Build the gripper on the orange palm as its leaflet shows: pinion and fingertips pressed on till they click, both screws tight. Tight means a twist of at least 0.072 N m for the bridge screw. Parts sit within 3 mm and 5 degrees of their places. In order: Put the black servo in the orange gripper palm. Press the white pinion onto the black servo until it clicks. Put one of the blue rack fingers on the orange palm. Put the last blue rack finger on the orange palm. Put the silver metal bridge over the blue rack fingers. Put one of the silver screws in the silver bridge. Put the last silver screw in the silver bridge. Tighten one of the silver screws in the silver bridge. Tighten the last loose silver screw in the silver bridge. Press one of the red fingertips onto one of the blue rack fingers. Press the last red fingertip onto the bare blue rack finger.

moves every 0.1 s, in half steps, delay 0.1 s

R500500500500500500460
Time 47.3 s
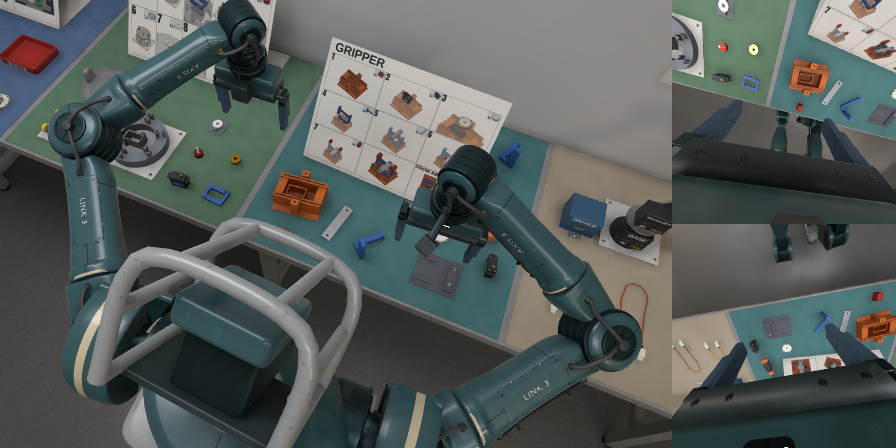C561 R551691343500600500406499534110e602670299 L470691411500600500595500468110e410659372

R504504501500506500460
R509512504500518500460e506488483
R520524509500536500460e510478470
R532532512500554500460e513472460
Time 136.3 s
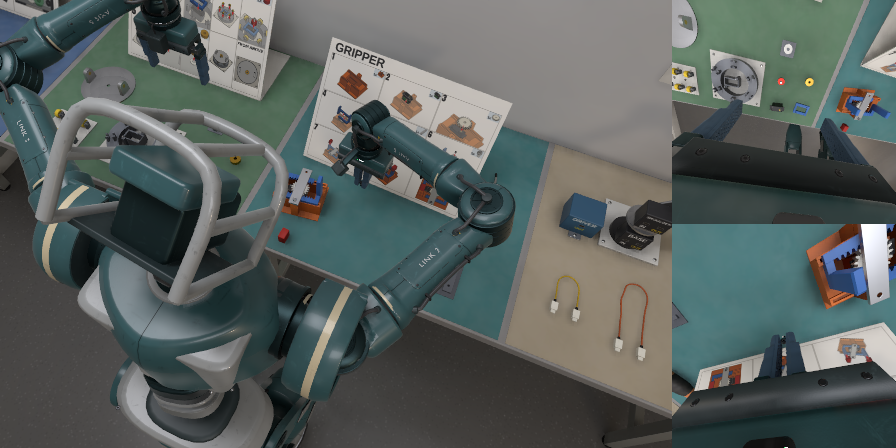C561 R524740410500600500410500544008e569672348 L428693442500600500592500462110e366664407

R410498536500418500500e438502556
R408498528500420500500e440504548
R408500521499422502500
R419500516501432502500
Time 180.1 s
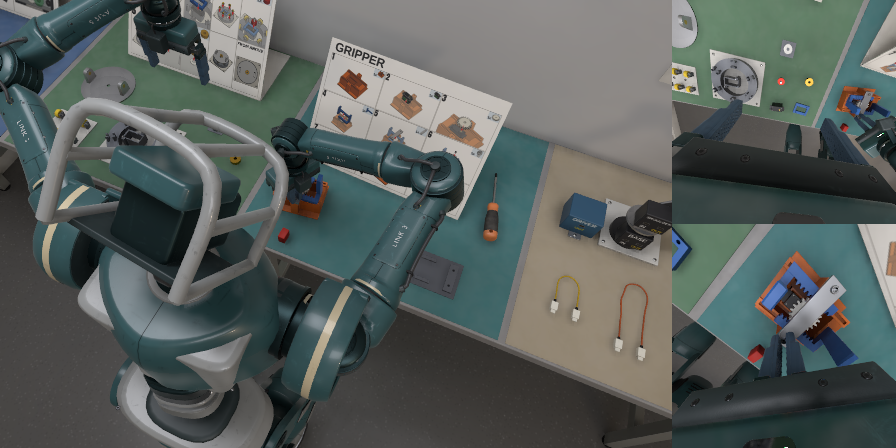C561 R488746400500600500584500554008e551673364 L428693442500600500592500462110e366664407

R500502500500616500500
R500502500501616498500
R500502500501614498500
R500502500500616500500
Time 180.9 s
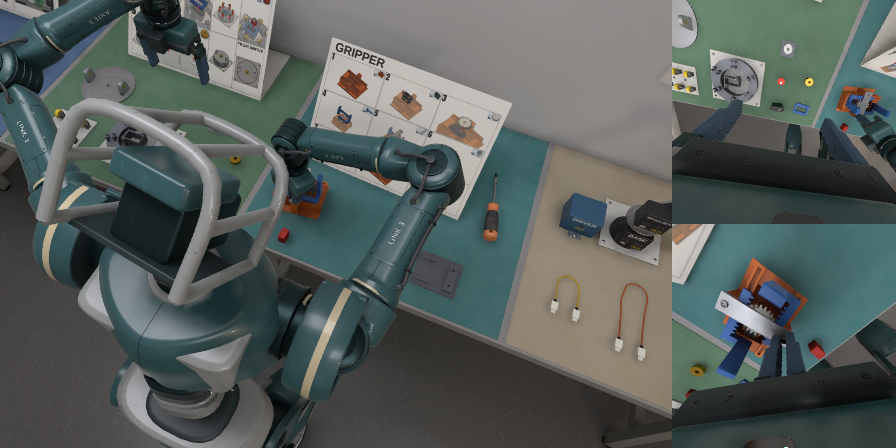C561 R488746400500600500543500410008e550668364 L428693442500600500592500462110e366664407

R500502500500608500515
R500502500500568500507
R502500501500526500500
hold
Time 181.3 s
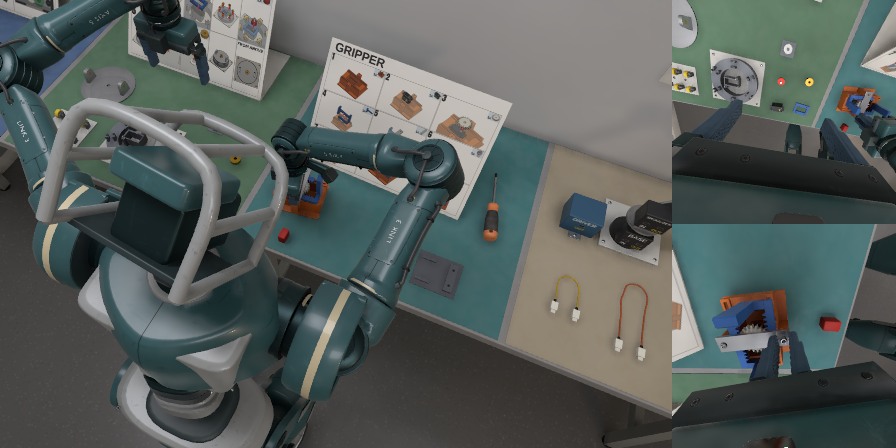C561 R488746400500600500482500402015e548665364 L428693442500600500592500462110e366664407

hold
R500500500
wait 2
R500500500500452500500
R500500500500404500500
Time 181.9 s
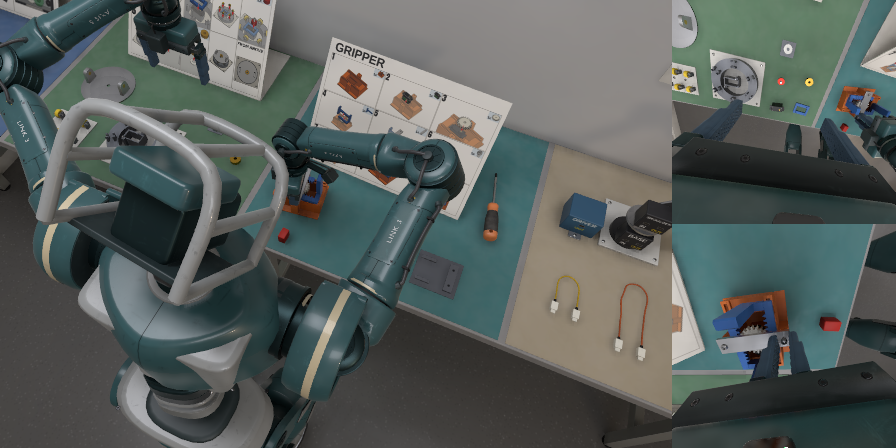C561 R488746400500600500482500402015e549665364 L428693442500600500592500462110e366664407

R500500500500382500500
R499500502500380500500
R500500500500380500500
R500500500500380500500
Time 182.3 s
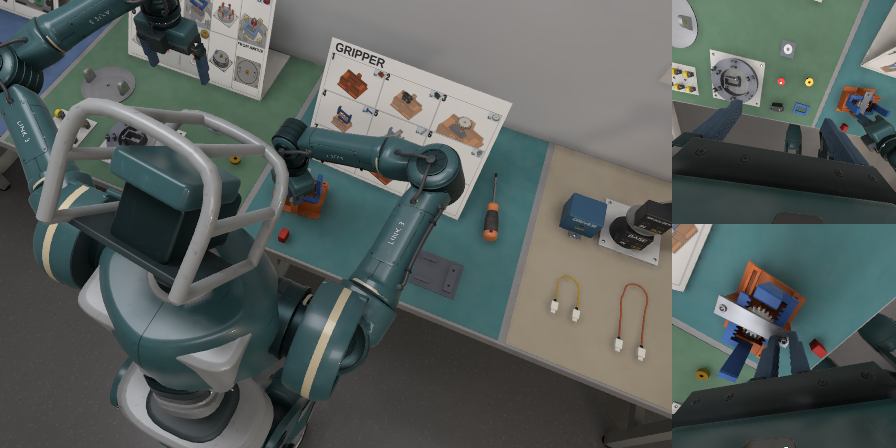C561 R488746400500600500557500418015e550669364 L428693442500600500592500462110e366664407

R500500500500380500500e502508501
R499500502500380500500
R500500500500380500500
R500500500500378500500
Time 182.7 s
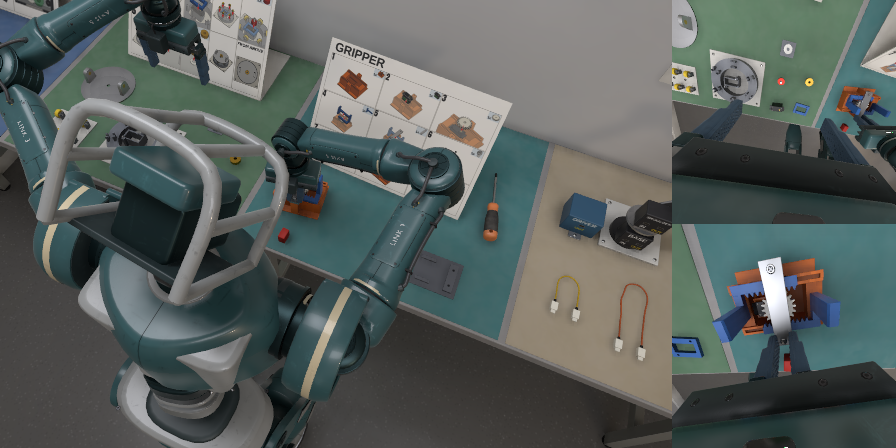C561 R488746400500600500600500490015e551671364 L428693442500600500592500462110e366664407

R500500500500380500500
R500500500500380500500
R500500500500380500500
R500500500500380500500e502506501
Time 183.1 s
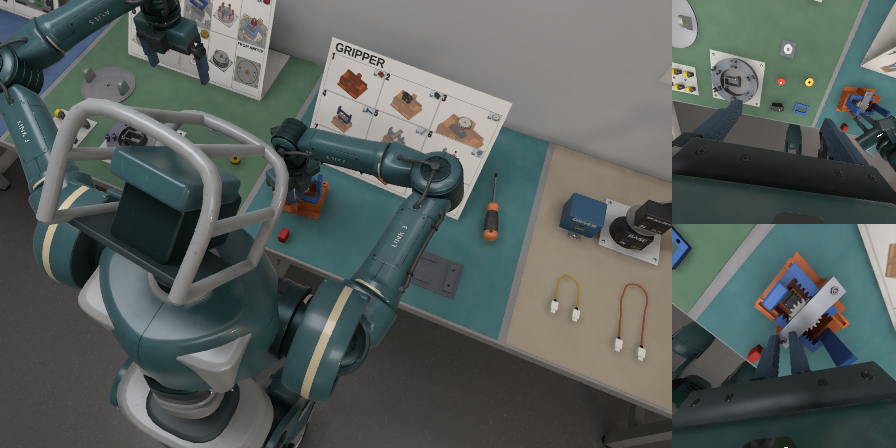C561 R488746400500600500570499571015e552674364 L428693442500600500592500462110e366664407

R498500499500378500500
R498500499499380502500
R500500500498380499500
R502500501500380500500
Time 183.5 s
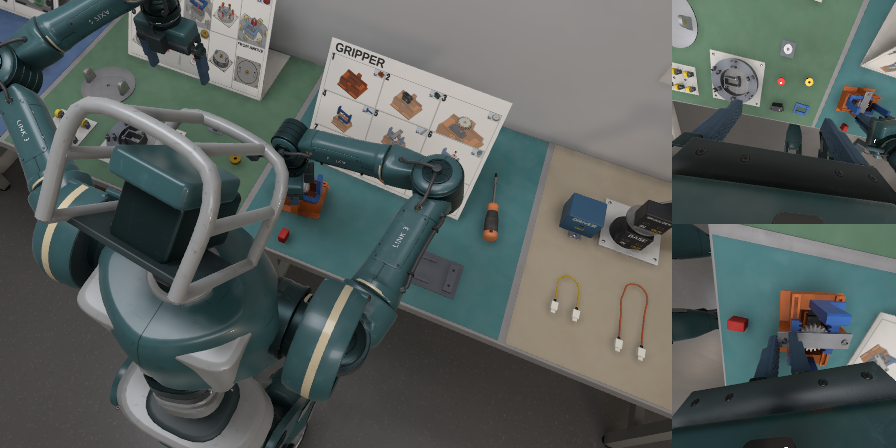C561 R488746400500600501489499599015e552676364 L428693442500600500592500462110e366663407

R500500500500378500500
R500500500500380500500
R499500502500380500500e498502501
R500500500500380500500
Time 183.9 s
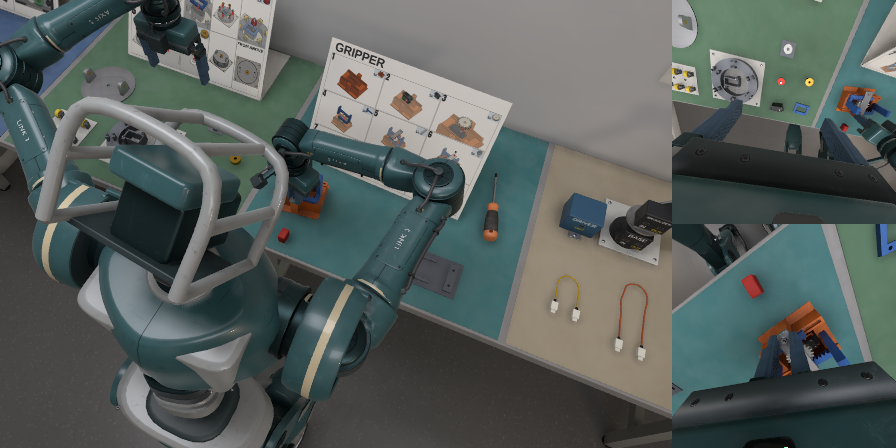C561 R488746400500600500417500555015e553678364 L428693442500600500592500462110e366663407

R500498500500380500500
R500498500500378500500
R500500500500378500500
R500500500500388500485
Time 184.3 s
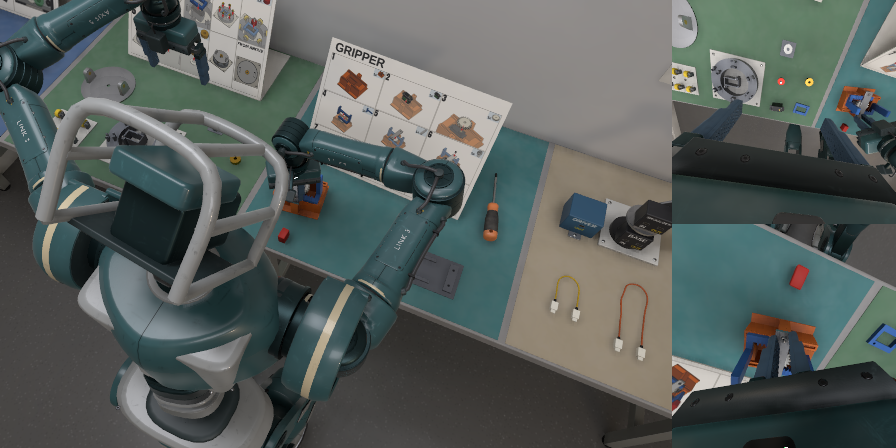C561 R488746400500600500404500471015e553679364 L428693442500600500592500462110e366664407

R500500500500430500500
R500500500501474498500
hold
R500502500500508500500
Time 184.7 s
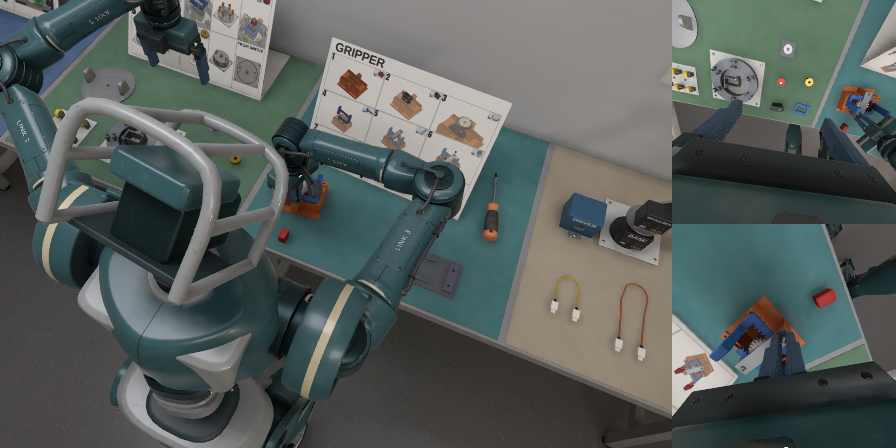C561 R488746400500600500433500426008e553680364 L428693442500600500592500462110e366664407

R500502500500550500500e500496500
R500502500500594500500
R500502500500616500500
R500502500500620500500e498490499
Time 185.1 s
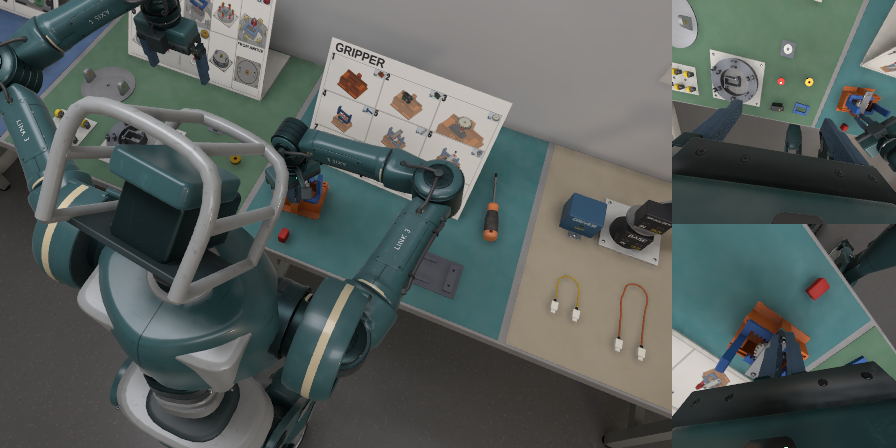C561 R488746400500600500412500453008e553679364 L428693442500600500592500462110e366663407

R500502500500620500500
R500502500500622500500
R500502500500620500500
R500502500500622500500
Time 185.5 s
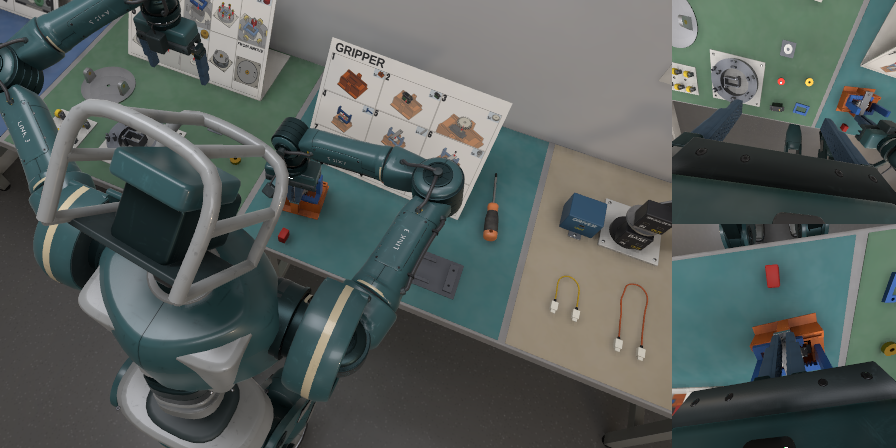C561 R488746400500600500408500539008e552677364 L428693442500600500592500462110e366664407

R500502500500622500500e498488499
R500502500500620500500
R500502500500620500500
R499502502500622500500
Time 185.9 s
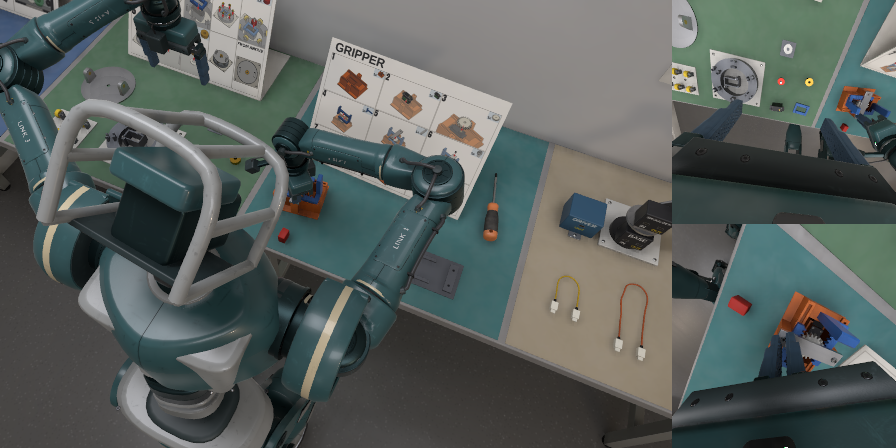C561 R488746400500600500471500596008e552676364 L428693442500600500592500462110e366664407

R499502502500622500500
R499502502500620500500
R499502502501622498500
R499502502501622498500e493484502
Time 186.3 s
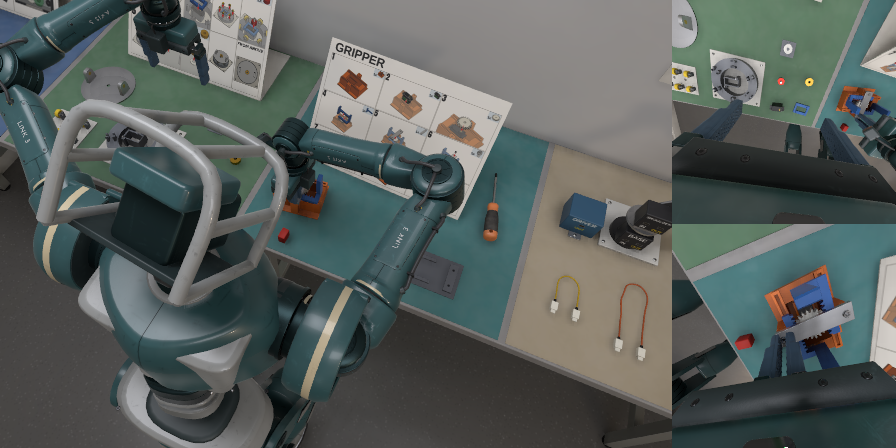C561 R488746400500600500556500583008e552675364 L428693442500600500592500462110e366664407

R499502502502620501500
R499502502502620501500
R499504502501622498500
R499504502501622498500
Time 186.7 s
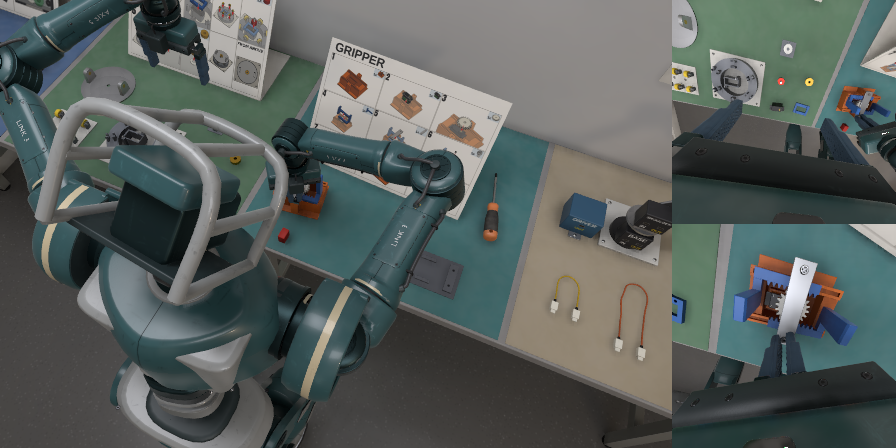C561 R488746400500600500600500509008e551672364 L428693442500600500592500462110e366663407

R501502502500622500500e494486500
R501502502500622500500
R501504502501622498500
R502504501501620498500
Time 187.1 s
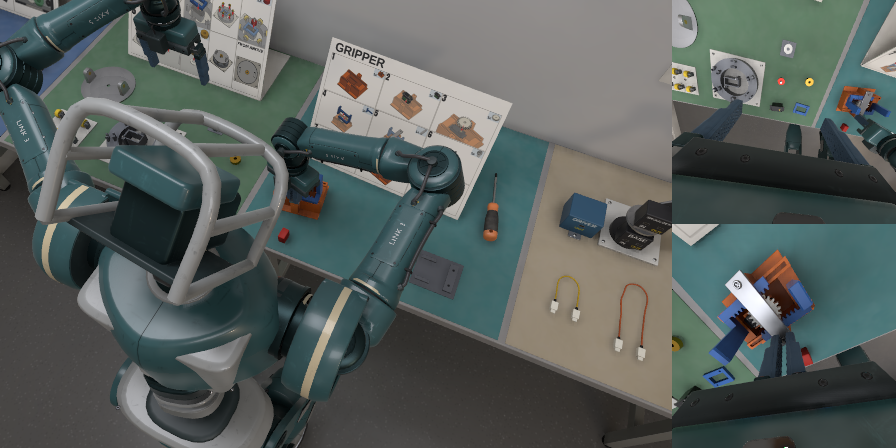C561 R488746400500600500570500428008e550669364 L428693442500600500592500462110e366664407

R502504501501620498500e490478499
R502504501500612500515
R502504501500572500507
R502502501500528500500
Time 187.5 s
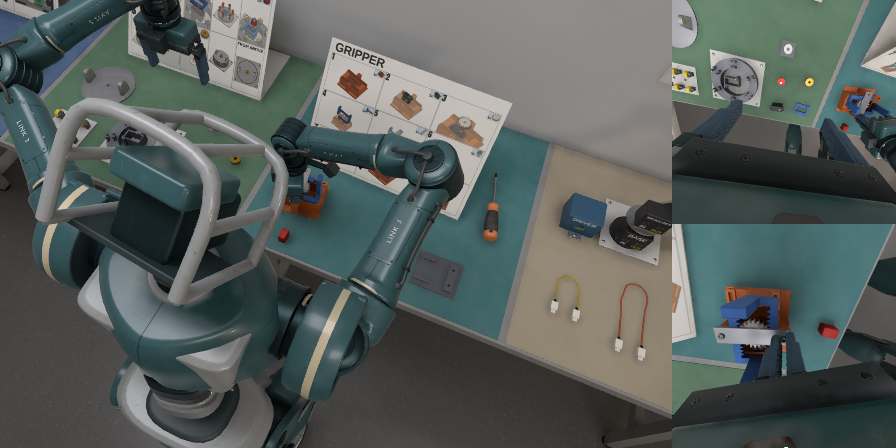C561 R488746400500600500491500400011e548665364 L428693442500600500592500462110e366664407

hold
hold
hold
R500500500500450500500
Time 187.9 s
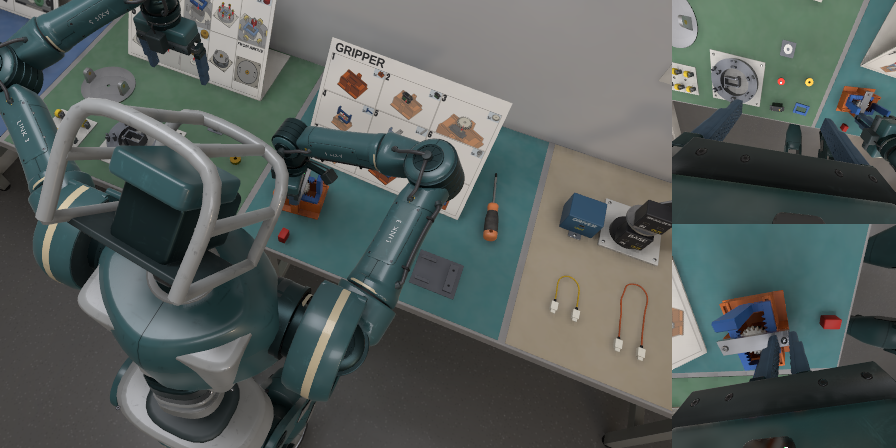C561 R488746400500600500479500402015e548665364 L428693442500600500592500462110e366664407

R500500500500402500500
R500500500500382500500
R500500500500380500500
R498500499500378500500
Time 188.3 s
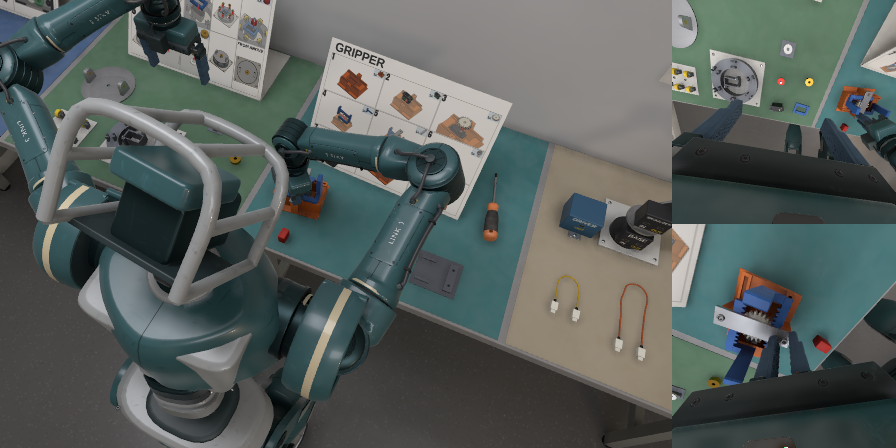C561 R488746400500600500544500410015e550668364 L428693442500600500592500462110e366664407

R498500501500378500500
R499500502500378500500
R500500500500378500500
R500500500500378500500
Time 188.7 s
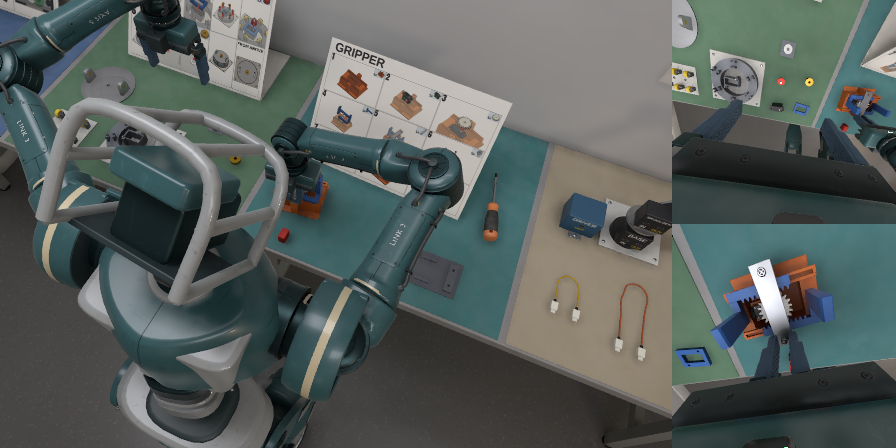C561 R488746400500600500597500478015e551671364 L428693442500600500592500462110e366664407

R500500500500378500500e504508499
R500500500500380500500
R500500500500380500500
R500500500500378500500
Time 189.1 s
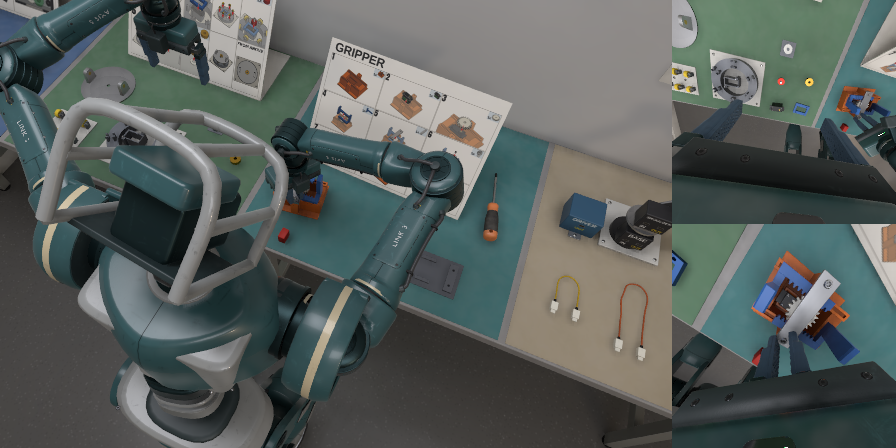C561 R488746400500600501579499561015e551673364 L428693442500600500592500462110e366664407

R500500500500378500500
R500500500500380500500
R500500500498380499500e500502500
R500500500498378499500
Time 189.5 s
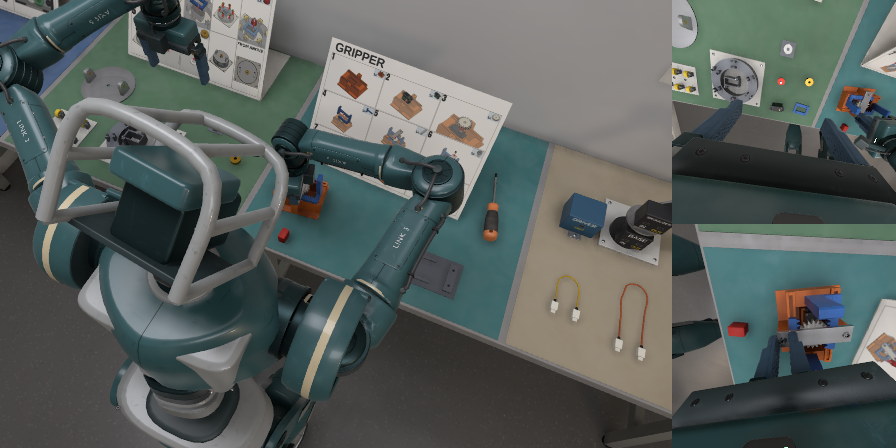C561 R488746400500600501502499600015e552676364 L428693442500600500592500462110e366664407

R499500502500378500500
R500500500499380502500
R500500500500378500500
R500500500500378500500
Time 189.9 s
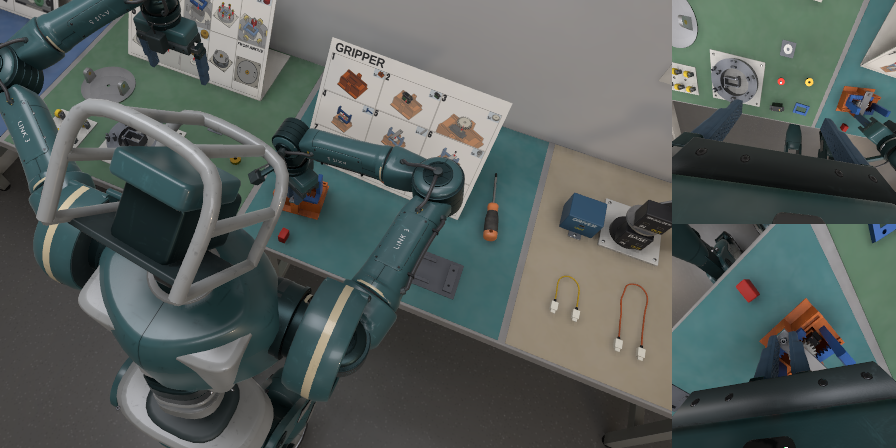C561 R488746400499600500424500565015e552677364 L428693442500600500592500462110e366664407

R500500500500378500500
R500500500500380500500e498498501
R499498502500378500500
R499498502500380500500
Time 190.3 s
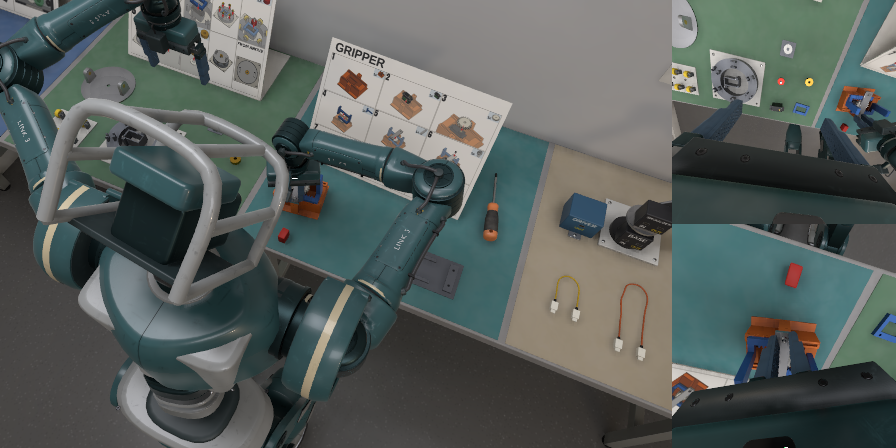C561 R488746400500600500402500482015e553678364 L428693442500600500592500462110e366664407

R500500500500388500485
R500500500500428500500
R500500500500472500500
hold
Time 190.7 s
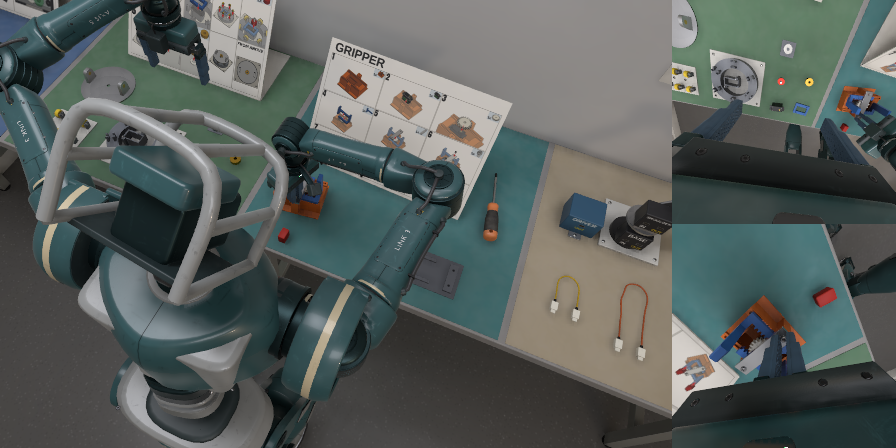C561 R488746400500600500433500426008e553679364 L428693442500600500592500462110e366664407

R500500500501508498500
R500502500501550498500
R500502500500594500500
R500502500500616500500
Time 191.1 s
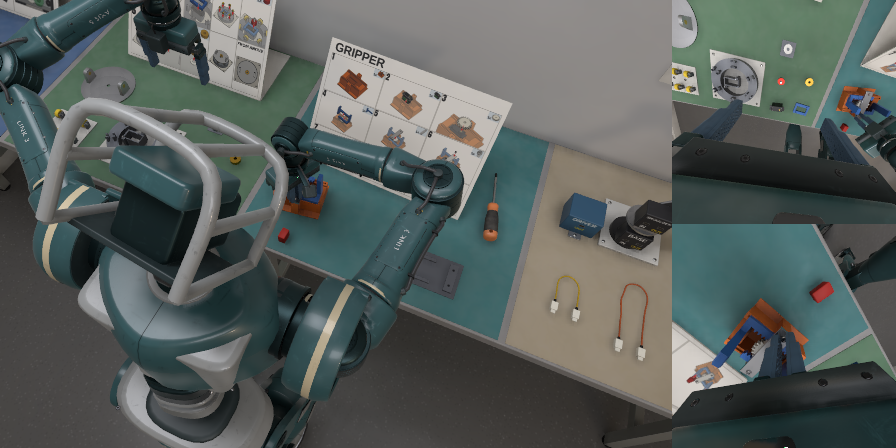C561 R488746400500600500417500444008e553679364 L428693442500600500592500462110e366664407

R500502500500620500500e500494500
R500502500500622500500
R498502499500622500500
R498502499500620500500e498490499
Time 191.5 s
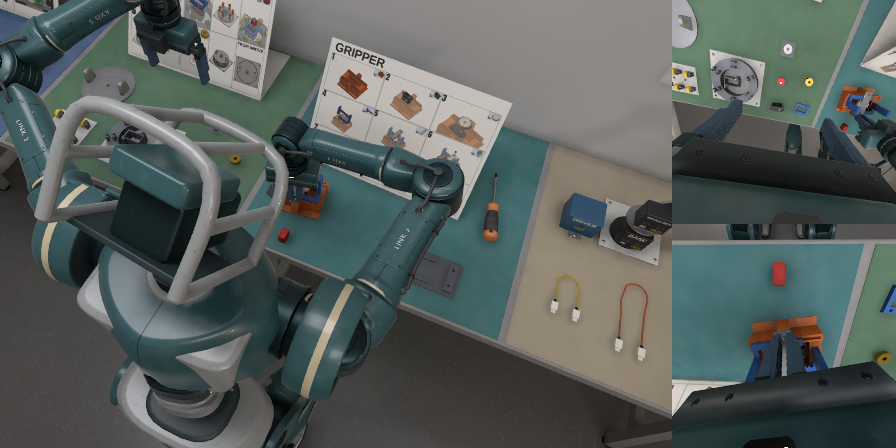C561 R488746400500600500404500528008e553678364 L428693442500600500592500462110e366663407

R498502499502620501500
R498502499502622501500
R498502499501620502500
R498502501499620502500
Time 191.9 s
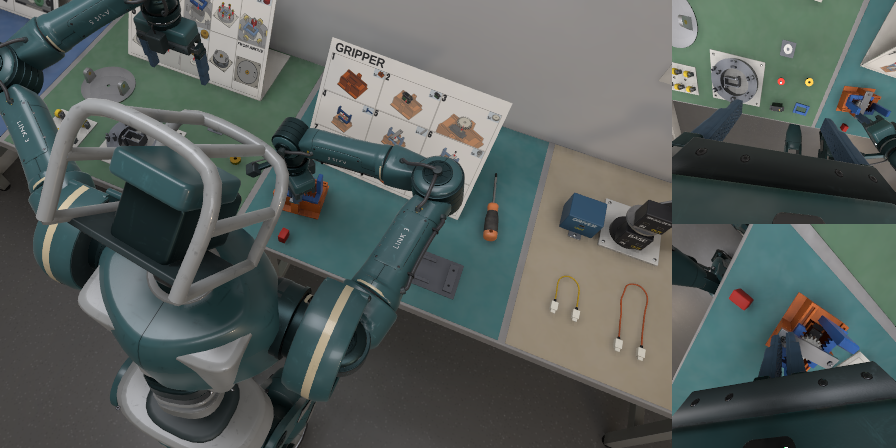C561 R488746400500600500461500592008e552676364 L428693442500600500592500462110e366664407

R496502501500620500500e496488501
R498502501502622501500
R498502501502622501500
R498502501502620501500
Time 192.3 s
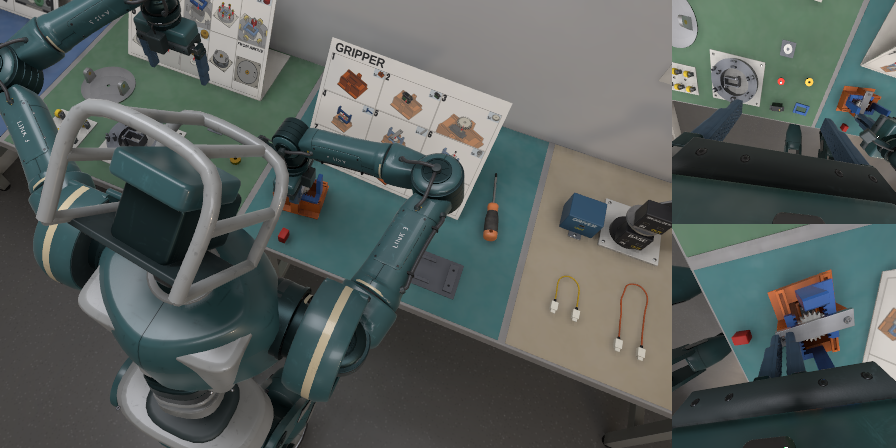C561 R488746400500600500556500583008e552674364 L428693442500600500592500462110e366664407

R497502503500620500500
R499502504500620500500e496488501
R499502502502622501500
R501502502502622499500
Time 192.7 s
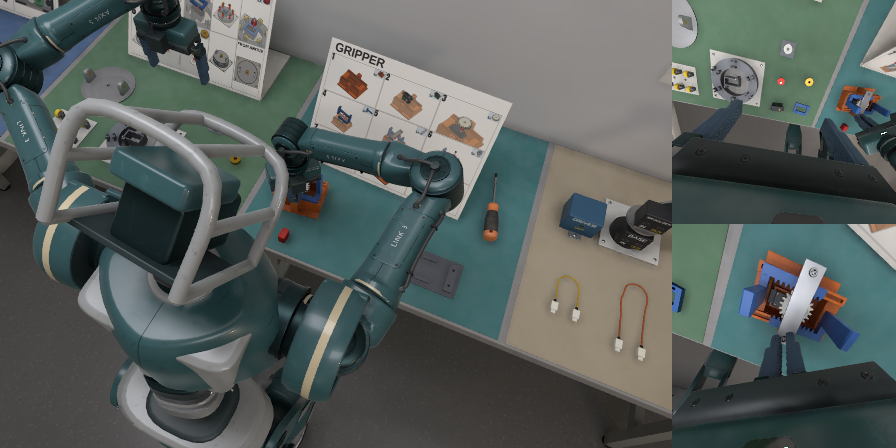C561 R488746400500600500598500520008e551673364 L428693442500600500592500462110e366664407

R501502502501622498500
R501502502500622500500e494484500
R503502503501622498500
R504502501501622498500
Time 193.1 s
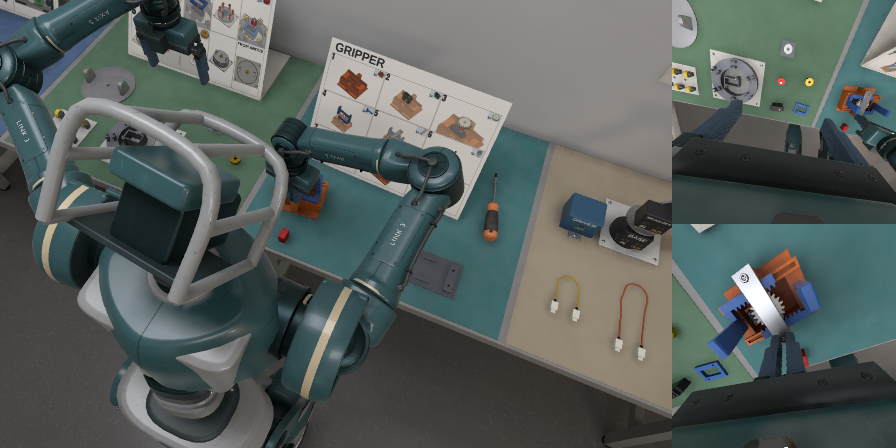C561 R488746400500600500577500437008e550670364 L428693442500600500592500462110e366664407

R504502501500620500500
R504502501500622500500
R504502499501614498514
R502502499499572498507e492484500
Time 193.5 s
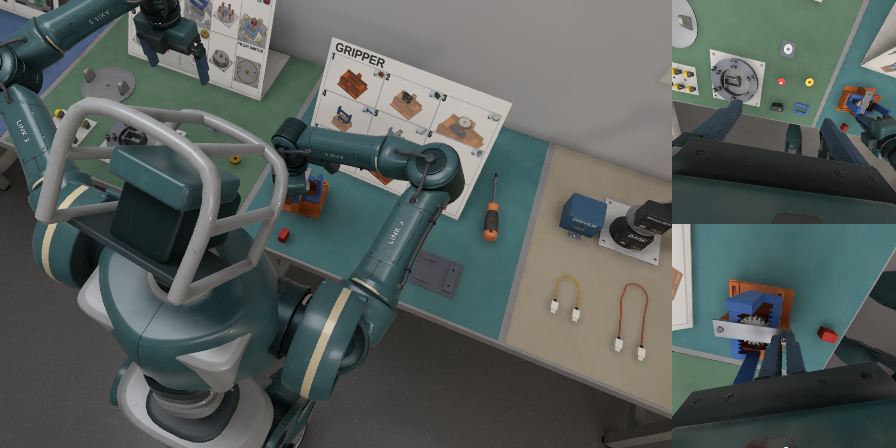C561 R488746400500600500500500400008e550668364 L428693442500600500592500462110e366664407

R500502500500526500500
hold
R500500500500500500500
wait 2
R500500500500450500500
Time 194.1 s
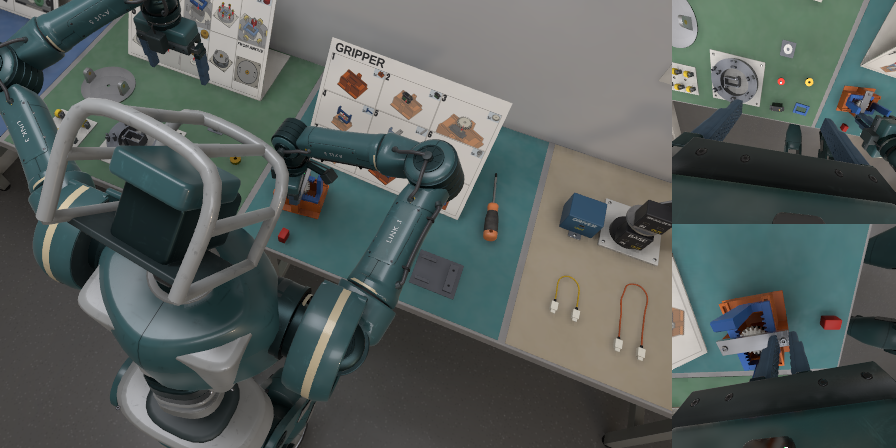C561 R488746400500600500479500402015e548666364 L428693442500600500592500462110e366664407

R500500500500402500500
R500500500500382500500
R499500502500380500500
R499500502500378500500
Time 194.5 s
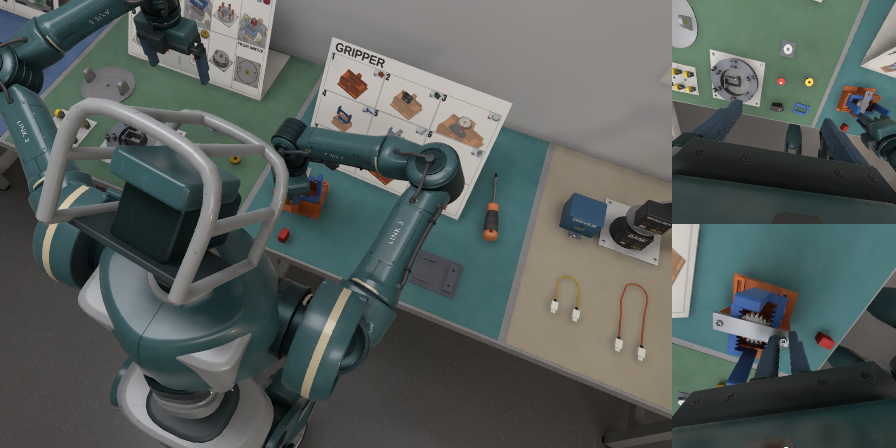C561 R488746400500600500534500406015e550668364 L428693442500600500592500462110e366664407

R499500502500378500500
R500500500500380500500
R500500500500380500500
R500500500500378500500
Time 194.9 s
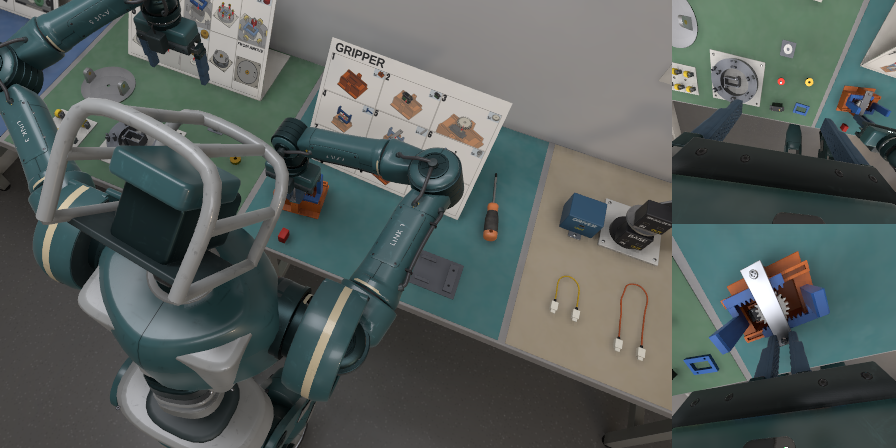C561 R488746400500600501595500468015e551671364 L428693442500600500592500462110e366664407

R500500500500378500500e502508501
R500500500500378500500
R500500500500378500500
R500500500500378500500
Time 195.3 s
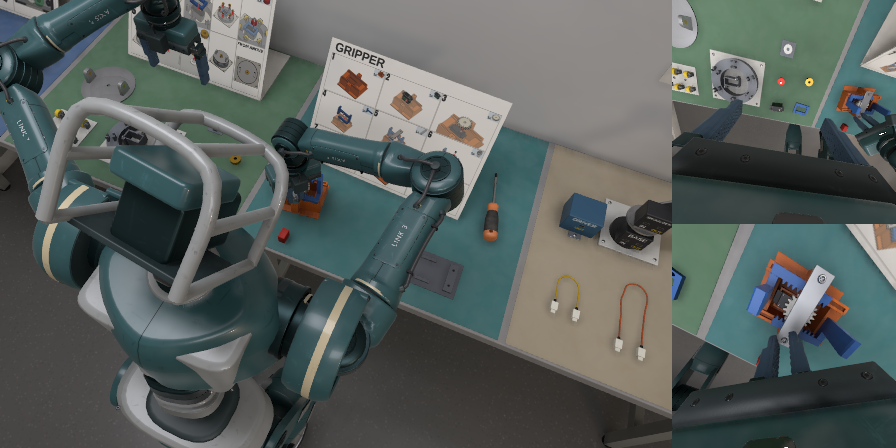C561 R488746400500600501585500553015e552674364 L428693442500600500592500462110e366663407

R500500500500380500500
R500500500500380500500
R500500500498378499500
R500500500498380499500e500500500
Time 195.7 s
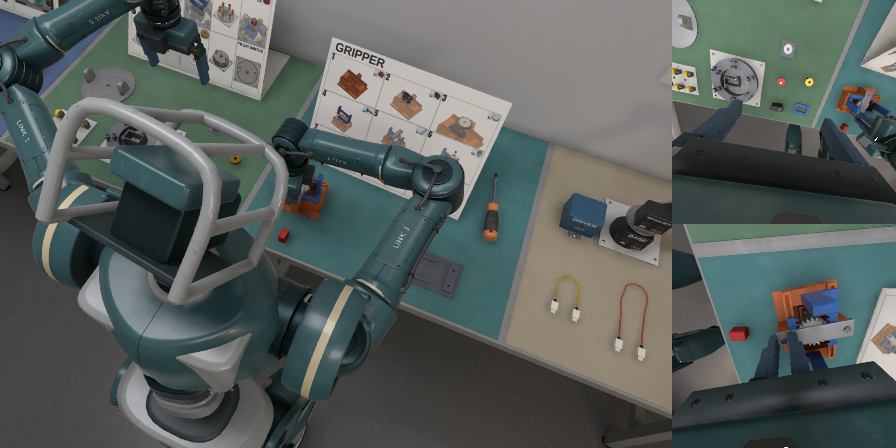C561 R488746400500600501513499599015e552676364 L428693442500600500592500462110e366664407

R499500502500378500500
R500500500500378500500
R500500500500378500500
R500500500500378500500
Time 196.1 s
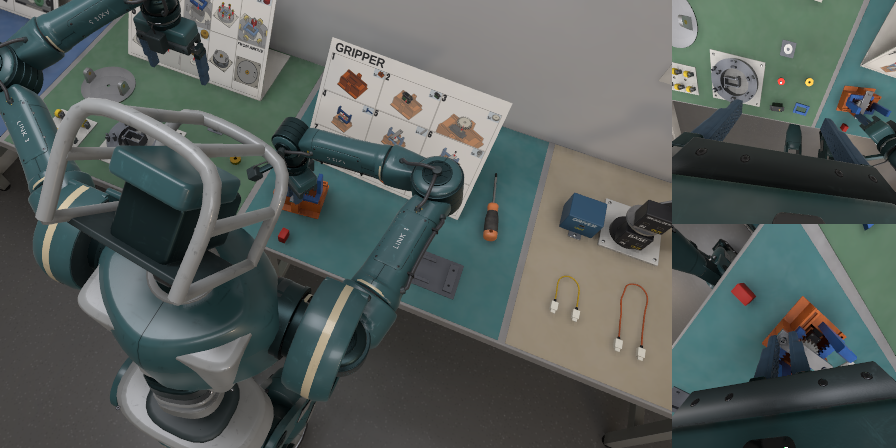C561 R488746400500600500431500573015e552677364 L428693442500600500592500462110e366664407

R500500500500378500500
R500500500500380500500
R500500500500380500500
R500500500498380499500
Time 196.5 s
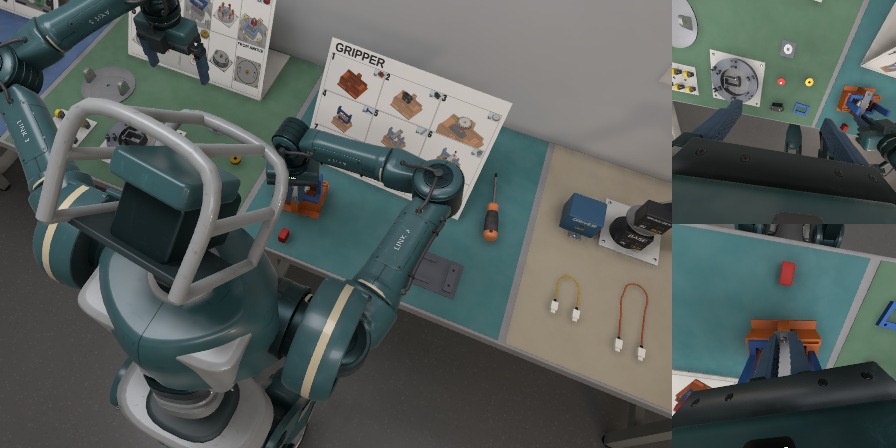C561 R488746400500600500400500492015e553679364 L428693442500600500592500462110e366664407

R500500500498386499485
R500500500500428500500
R500500500500472500500
hold
